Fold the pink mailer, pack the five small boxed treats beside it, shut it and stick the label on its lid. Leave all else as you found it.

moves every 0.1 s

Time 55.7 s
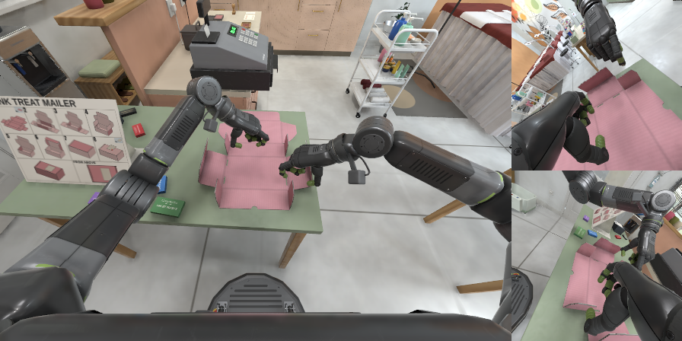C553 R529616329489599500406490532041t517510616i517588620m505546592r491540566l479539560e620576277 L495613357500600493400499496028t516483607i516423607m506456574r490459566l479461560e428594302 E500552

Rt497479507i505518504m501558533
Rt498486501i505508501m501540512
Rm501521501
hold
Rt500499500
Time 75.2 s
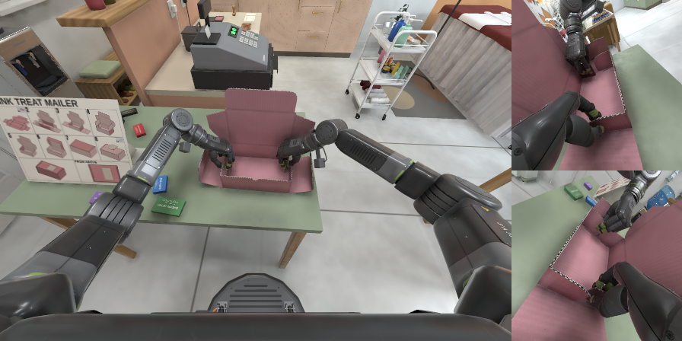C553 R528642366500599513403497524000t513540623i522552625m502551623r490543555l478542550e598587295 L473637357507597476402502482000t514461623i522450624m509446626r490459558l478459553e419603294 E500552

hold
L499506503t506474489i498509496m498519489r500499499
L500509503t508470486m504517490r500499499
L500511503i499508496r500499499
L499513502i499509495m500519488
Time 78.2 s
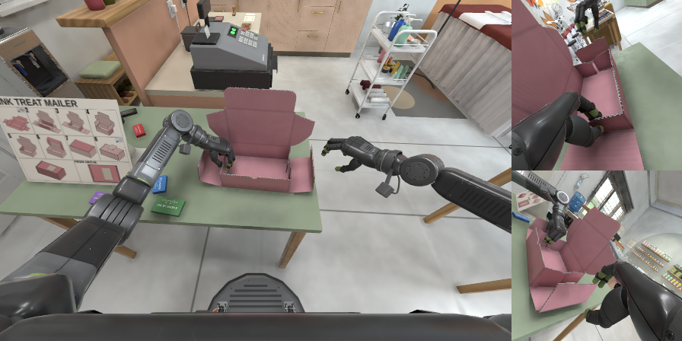C553 R562619351468585541443448564050t515515625i524579625m506579625r490540566l478539560e632571253 L472638358508598479402504482000t513460623i523451623m508446627r490457555l478458550e418603293 E500552

R509529497505514511500
R503532498504512511500
R500536499504511509500
R497538501503508506500
R493539501
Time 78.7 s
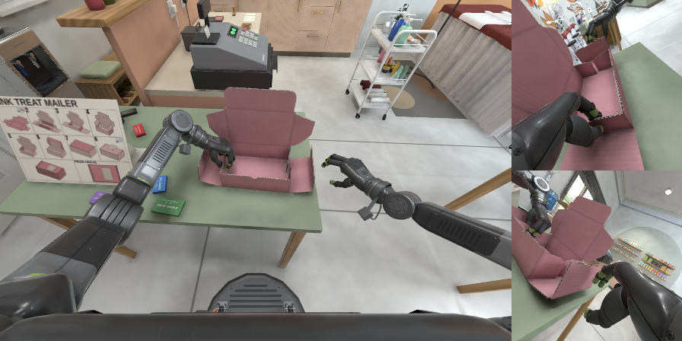C553 R564636349464577553464436568050t515515625i524579625m506579625r490540566l478539560e630579250 L472638359508598479402504482000t513460623i523451623m508446627r490457555l478458550e418603294 E500552

R486528503
R477509505
R470493507500500501500 L496517498
R467488510502500502500
R468487511503500502500
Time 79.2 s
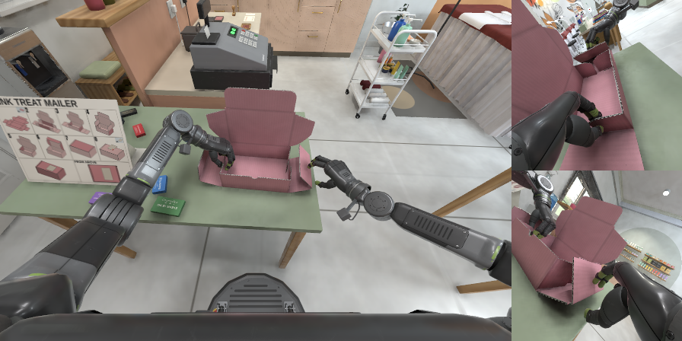C553 R551637352463575555466434567049t515515625i524578625m506579625r490540566l478539560e625587254 L472638358508598479402504482000t513460623i523451623m508446627r490457555l478458550e418603293 E500552

R470486510505499502500
R471484506507495501500i500501500
R470482503508490500500
R471483502507487498500t501500500
R470486503506485496500e486521501 L497517498
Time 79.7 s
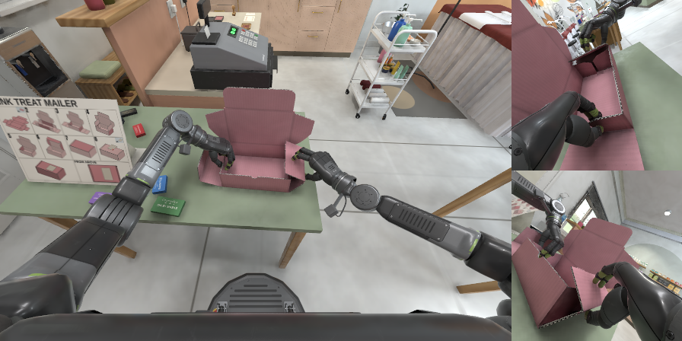C553 R537628354455568557457427553051t513513624i524579625m506579625r490540566l478539560e621592259 L472638358508598480402504482000t513460623i523451623m508446627r490457555l478458550e418604293 E500552

R473492504503484493500t503501500e482527499
R478498504500485491500t503502500e483522503
R483499503498486489500t504503500e491505513
R487501502497489486500t504504500
R490504502497490484500t504503500
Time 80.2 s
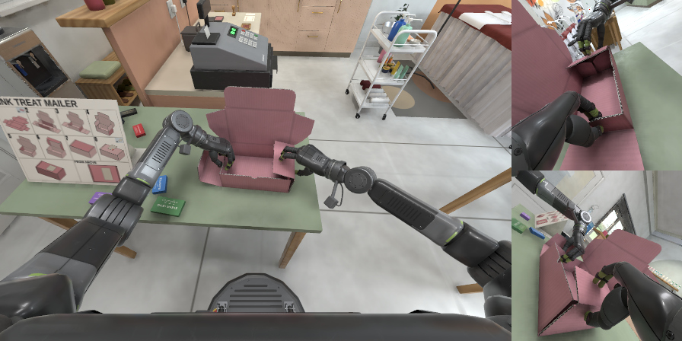C553 R528628354457578546432438541054t513511624i523580625m506579625r490540566l478539560e616597264 L472638358508598480402504482000t513460623i523451623m508446627r490457555l478458550e418603293 E500552

R492505502498491484500t503508500i500497500m500497500r500500499l501500499
R493505501499493488500t502509500i500496500r500500497l501500497
hold
R497502501499499498500r500500497
Rr500501498l500501498
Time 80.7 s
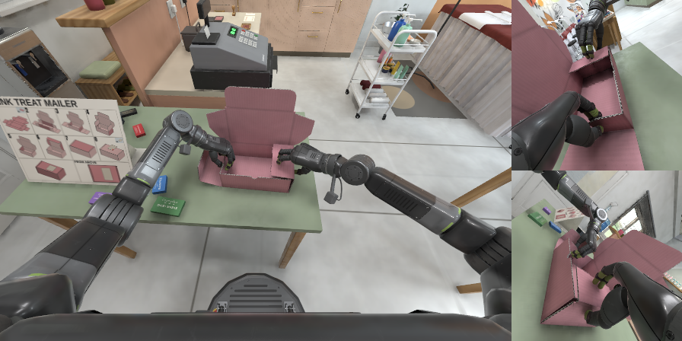C553 R527629354465584542421450536049t513513624i523578625m506576625r490540563l479539557e615594270 L472638358508598480402504482000t513460623i523451623m508446627r490457555l478458550e418603293 E500552

Rr500501498
R497502502500499500500r500501498l500501498
R494504502501497495500l500500499 L496514498
R492506501502495490500r500501500 L496512498
R490507501501494486500r500500501l500500501 L496509497496500501500
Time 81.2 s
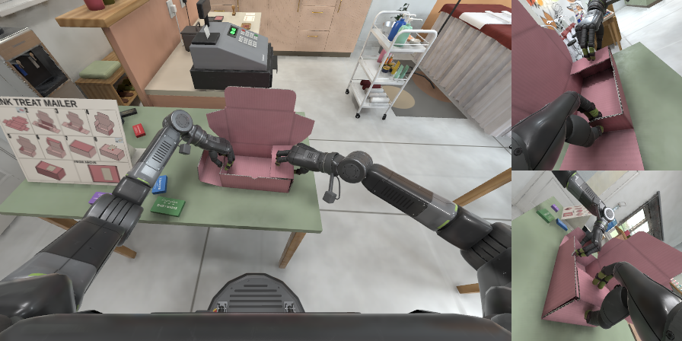C553 R525630354471586542415457531047t513514624i523577625m506576625r490541561l479540555e614594271 L472638358507598479402503482000t513460623i523451623m508446627r490457555l478458550e418603293 E500552

R491508501501494485500t502508499m500499499 L496506497497500501500
R497509503503496488500t502508499i500496499m500497499 L496504497498500501500
R502512504505497494500t502508499 L497502498
R504513503506499498500t502509500i500496500m500497500 L498501498
R504513503505500499500t501509499i500496500m500496500
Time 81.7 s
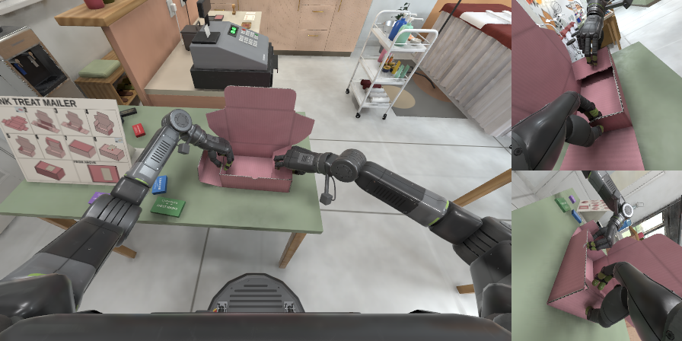C553 R526635355481587546409467524038t514520624i523573625m506573624r490541562l478540556e613594273 L472638357506597479402502482000t514460623i523450623m508446627r490457556l478458551e417603292 E500552

R504510503503501499500t501509499i500495500m500496500
R503508503t501509498i499493499m500495499 L500502498
R503506502t501509499i499493499m500494499r500500499l501500499
R503505500t501510499i499493499m500494499
R503504500t501510498i500494499m500494499
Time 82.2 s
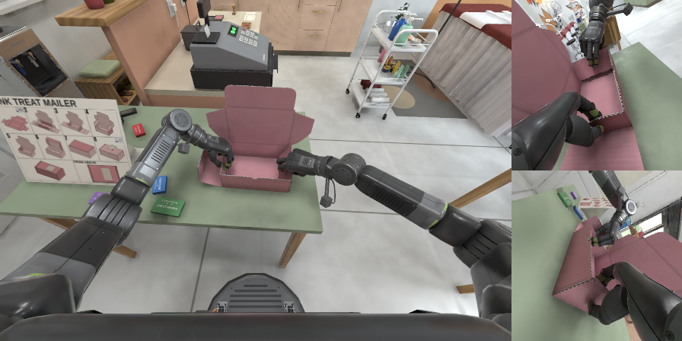C553 R528638356482586548408468524023t514529623i523566624m506567624r491541561l479540555e613595272 L472637357506597478402502482000t514460623i523450623m508446627r490457556l478458551e418603292 E500552

R502503500t501511498i500494499m500493498r499501499l500500499
Rt501511498i500493499m499491498
Rt501511497i499492498m499490497
Rt501513497i499491498m499489497r500500499
Rt501514496i499491497m500488496l500500499
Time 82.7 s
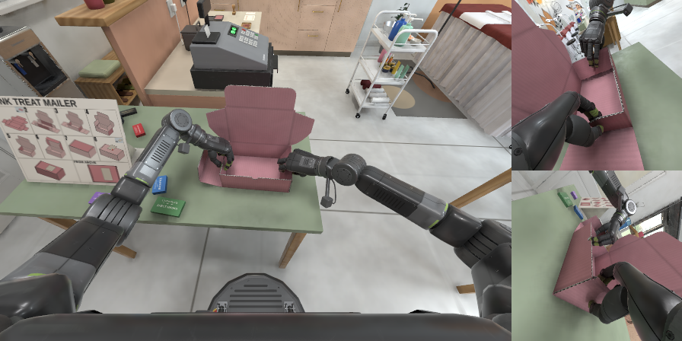C553 R529638356482586548408468524019t514531623i523564624m506566624r490541560l479540554e613594272 L472637357506597478402502482000t514460623i523450623m508446627r490457556l478458551e418603292 E500552

Rt502515496i499490498r500501499
R501501499t502517495i499490497m499488495r500501499
R503500497
R504499496501500500500t502519494i499490497m499487495r500500499l500501499
Ri498489496m500486494
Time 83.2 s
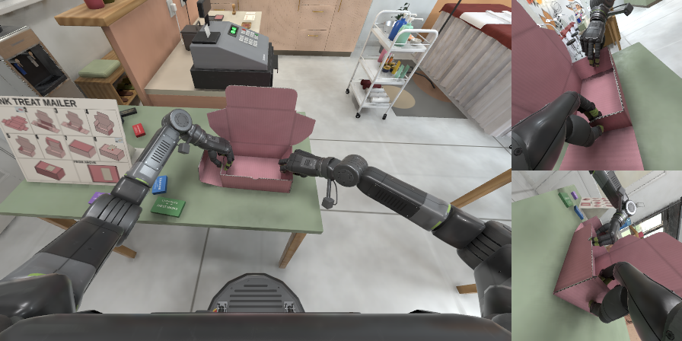C553 R529638355482586548408468524017t514532623i524563625m506565625r490542558l478541553e614594271 L472637357507597478402503482000t514460623i523450623m508446627r490457556l478458551e418603292 E500552

R502499498t503521493i498487496m499484494r500500499
Rt503522492i498486495m499483493r500501499l501500499
Rt503523491i498486495
Rt503524491i498486495m499483492r500501499
Rt504525491m499482492r500500499 Lt504472486i497511495m497517490
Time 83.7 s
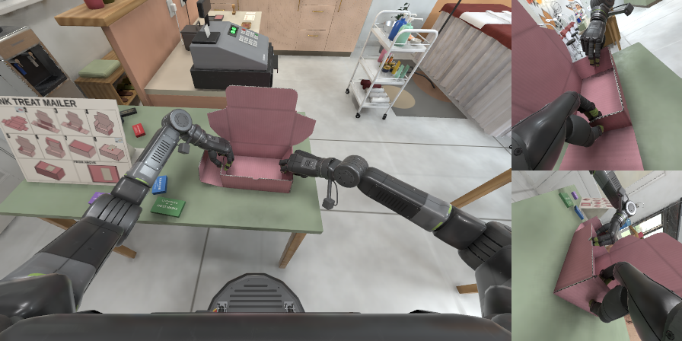C553 R530638355482586549408468524015t513533623i523562625m506564625r490543557l479541552e614594271 L472637357506597478402502482000t514460623i523450623m508446627r490457556l478458551e418603292 E500552

hold
hold
hold
R499500501
Ri498486495m498482491r500500499l500501499
R499500501500500500500
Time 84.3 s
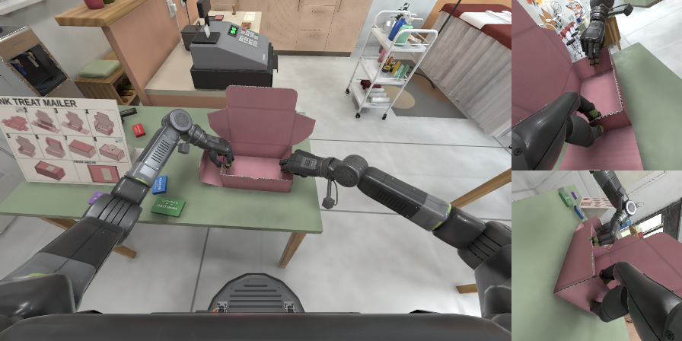C553 R530638356483586549408468524015t514533623i523561625m507564625r490543557l479541552e614594271 L472638357506597478402502482000t513460623i522450623m507446627r490457556l478458551e418603292 E500552

hold
R499500501
hold
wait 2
R497499499
R496499499
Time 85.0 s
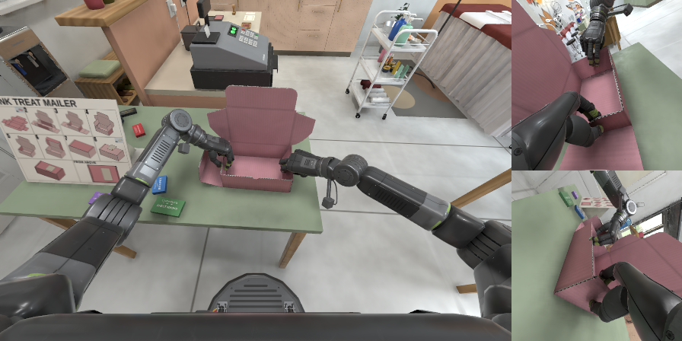C553 R529638356483586549408468524014t513533623i523561625m506563625r490543556l478542551e614594272 L472638357506597478402502482000t513460623i522450624m507446627r490457556l478458551e418603292 E500552

R496499499
hold
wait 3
R497501499
R497504499
R497506499 Lt504472487i498512494m498516491
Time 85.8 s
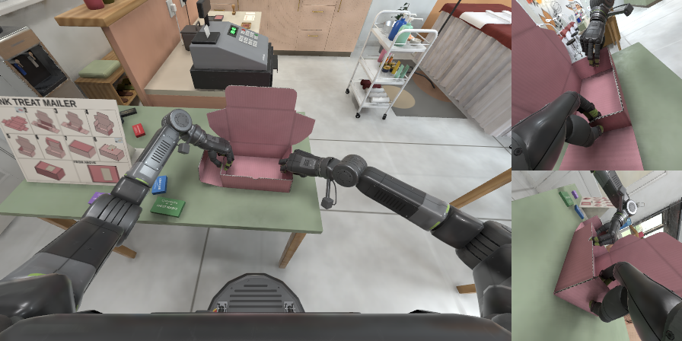C553 R529638356483586549408468524014t512532623i523560624m505562625r490543556l478542551e613594272 L472638357506597478402502482000t513460623i522450623m507446627r490457556l478458551e417603292 E500552

R497509499
R497511499
R497514499t506525490i499489496m500483491
R497515499498500498500t507526489m500487494
R497517498496500495500
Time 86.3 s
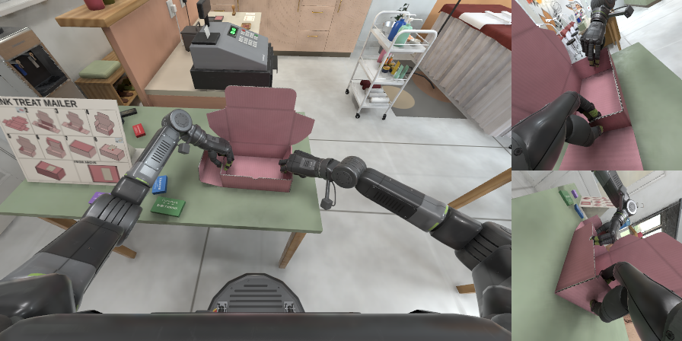C553 R529639357484585550408468524011t512534623i523559624m506562624r490543556l478542551e613595272 L472638358506597478402502482000t512460623i522450623m507446627r490457556l478458551e418603293 E500552

R497518498495500492500
R498519498494499491500
R499520498494499491500
R499520498494500491500t506524490
R499521498494500493500
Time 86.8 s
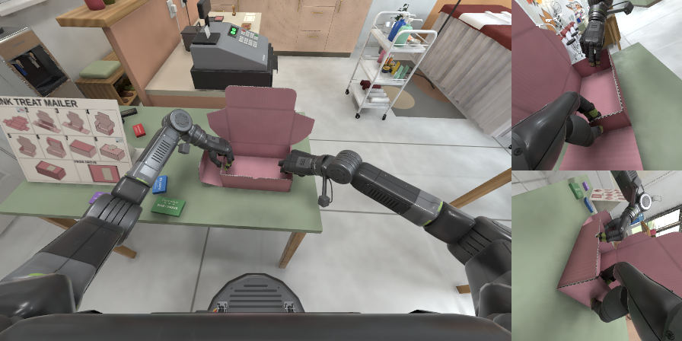C553 R530639357496588548405482525004t512537622i523554623m506558623r490544555l478542550e611595275 L472638358506597478402502482000t512460623i522450623m507446627r490457556l478458551e418603293 E500552

R499521498
hold
R500521498
hold
hold
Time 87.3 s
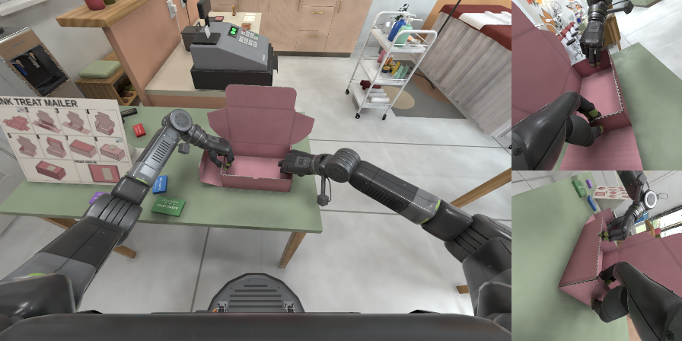C553 R530640357498588547404485525004t512537621i523554623m506558623r490543555l478542550e610595276 L472637358506597478402502482000t512460623i522450623m507446627r490457556l478458551e418603293 E500552

Rt505517494i499498499m500494497
R500522498t505513496i499500500m500496498
Rt505510497i500501500m500497499
R500522498t505508498i500501500m500498499
R500522498t505507498i500502500
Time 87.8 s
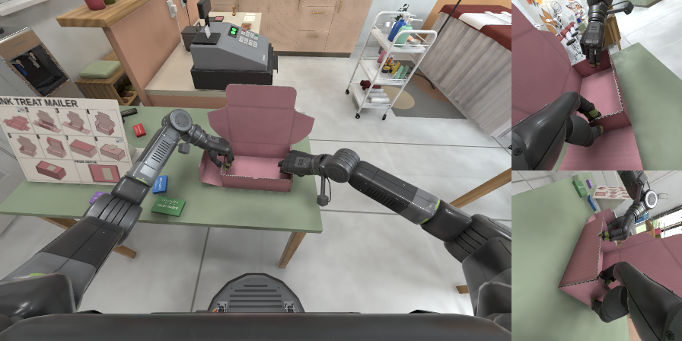C553 R530640357498588547404485525006t512536622i523555623m506558623r490543555l478542550e610595276 L472637358506597478402502482000t512460623i522450623m507446627r490457556l478458551e418603293 E500552

R500523498t504506499i500502501m500499500
Ri500502501
Rt504506499
Ri500501500
Rt504506499m500501500
hold
Rt504508498i500498500m500498500 Lt503478490i499511495m499513493
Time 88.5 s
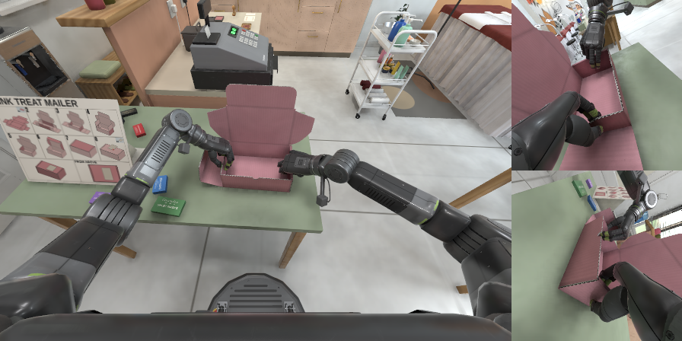C553 R530640357498588547404484525010t512534623i523558624m506558623r490543554l478542550e610596276 L472637358507597478402503482000t512460623i522450623m507446627r490457556l478458551e418603293 E500552

R502522497 L500501501t501491497i500504498m500505498
R502523497 L500496501500500500500t500501500i499499500m499500500
L501479502i499499500m499499500
L500459503t500501500i500498500m499498500
L496450504501498498500t500501499i500498500m500498499
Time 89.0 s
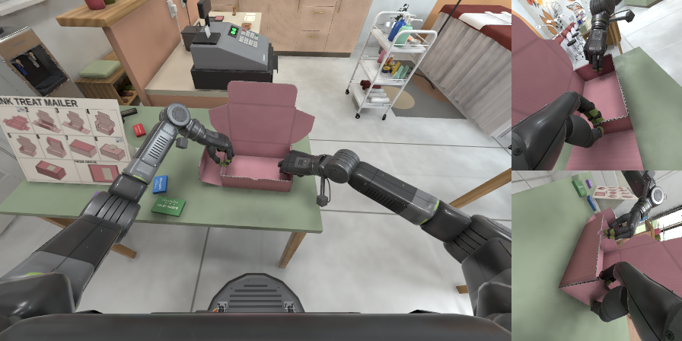C553 R530640357498588547404484524008t512534623i523556624m506557624r490543554l478542550e610596276 L472629358507598479402503482002t512463624i523448624m507444627r490457556l478458551e417601294 E500552

R502523497 L490456504502496497500t500504499i499494500m500494499r500500501l500500501
L481468506504492494500t501511500i500487501m500488499r500502504l500502504
L475477508506488491500t502516501i501483501m500485499r500501503l500501503
L469489508507486490500t502518501i501480501m500483499r500502506l501502505
L466495507507486489500t501514501i501485501m500487500r500501505l500500503
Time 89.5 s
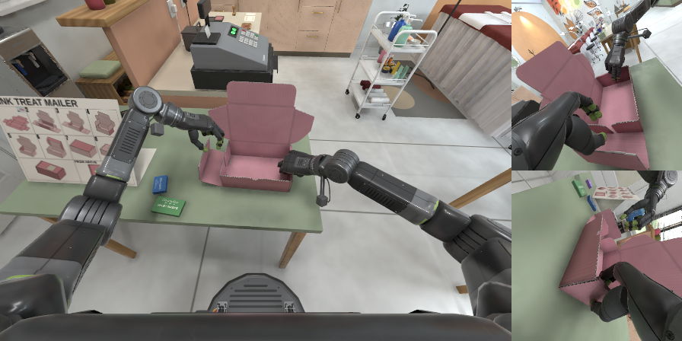C553 R530640357498588547404484524008t512534623i523556624m506557624r490543554l478542550e610596276 L463613360520597490407516467034t514478624i523429625m507428625r490459560l478460555e408601290 E500552

L465501504507486489500r500500504l500500503
L465504501508486489500t501503500r500500502l500500502
L467507499508486490500t501501500r500500502
L469509499508486490500l501500501
L474513499508486489500r500500502l501500501
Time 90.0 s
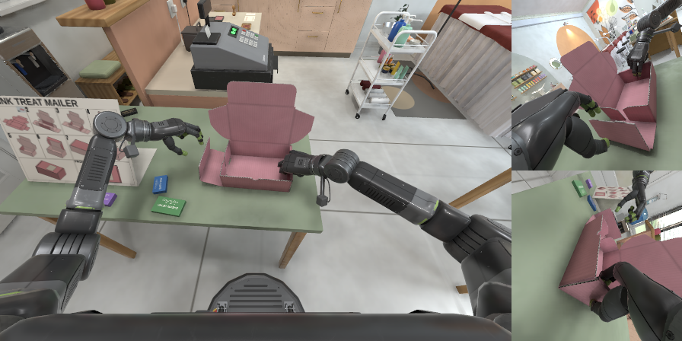C553 R530640357498588547404484524008t512534623i523556624m506557624r490543554l478542550e610596276 L447614361537593508421536451050t515485624i523421625m507420626r490459565l478460558e400609273 E500552

L479518500508486489500
L487526500507486489500l500501501
L494531500507486490500l500501501
L500535500507487491500
L504537500506490493500
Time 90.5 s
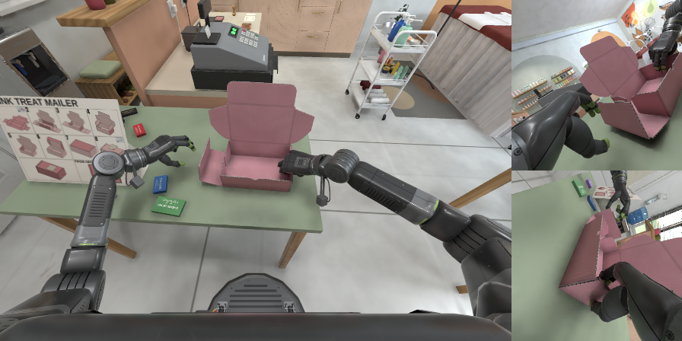C553 R530640357498588547404484524008t512534623i523556624m506557624r490543554l478542550e610596277 L440626361550580533445559440050t515486624i523421625m507420626r490459566l478461560e406621256 E500552

L508539500503494496500
L511537500
L518521500
L525501500500500500500
L530487501501500499500
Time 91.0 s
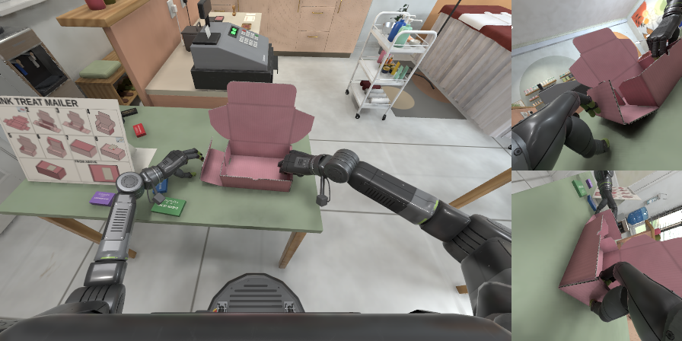C553 R530640357498588547404484524008t512534623i523556624m506557624r490543554l478542550e610596277 L447638360551577539451563439050t515486624i523421625m507420626r490459566l478461560e415626252 E500552

L532485502501500497500
R502524497 L532485504503500496500i501499500
L531484504505502497500
L529483500507506498500
L528482497508510499500
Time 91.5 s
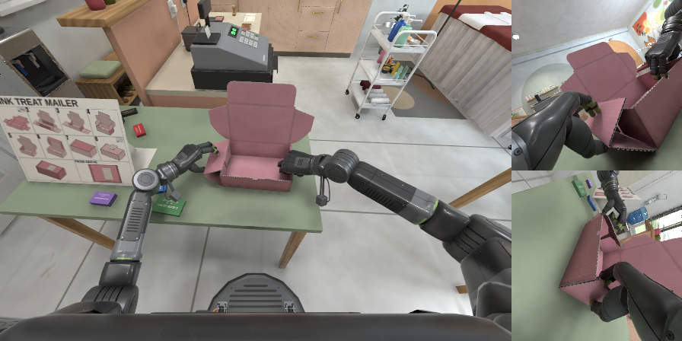C553 R530640357498588548404484524008t512534623i523556624m506557624r490543554l478542550e610596277 L462630361556572542452569446051t514487624i524421625m507420626r490459566l478461560e420628252 E500552

L528485497508514502500
L528489498506516505500
L524495499503516507500t503498500
L520499500501515509500t503497500
L513502501501513512500
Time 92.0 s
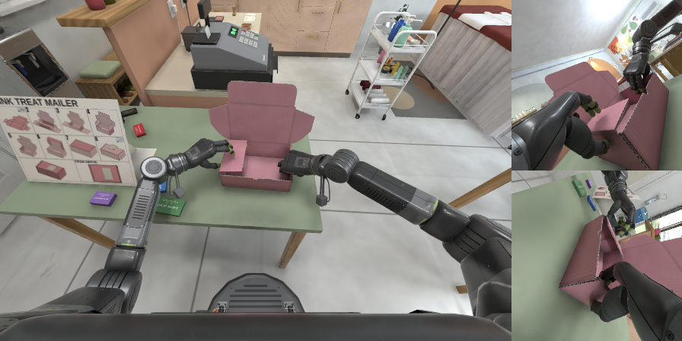C553 R530640357498588548404484524008t513534623i523556624m506557624r490543554l478542550e610596277 L474625358559574534434568467053t513489624i524421625m507420626r490459566l478461560e420625261 E500552

L509503501500511515500t504495500
L508505500501509516500
L507505500501508515500t505492501
L505504501501506510500t505491500
hold
